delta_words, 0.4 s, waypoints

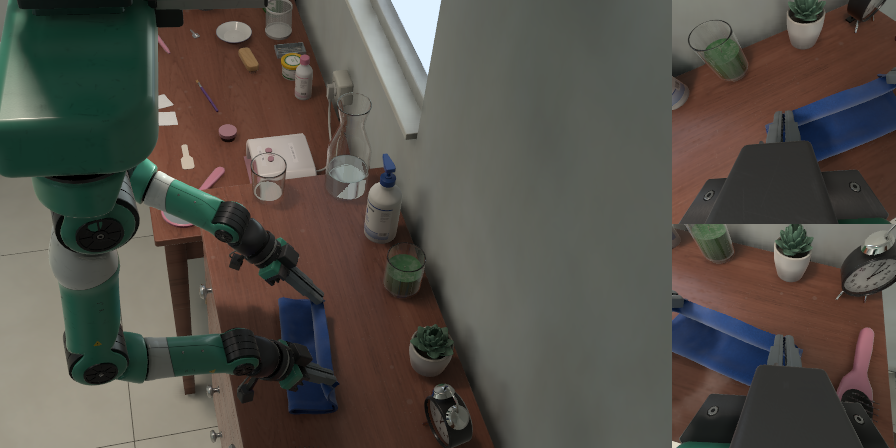R 77 1401 906, 64 71 29, 41 0 -91, 3. L 54 1402 1092, 69 71 -12, -17 1 -99, 3. Base. Camera 2420, 5 74 68, 100 -7 0

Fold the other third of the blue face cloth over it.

R left 28 down 25 near 4 tipaway 2 ccw 1 tipright 4 open 12 L left 29 down 25 near 4 tipnear 1 cw 1 tipright 4 open 12 B500500500
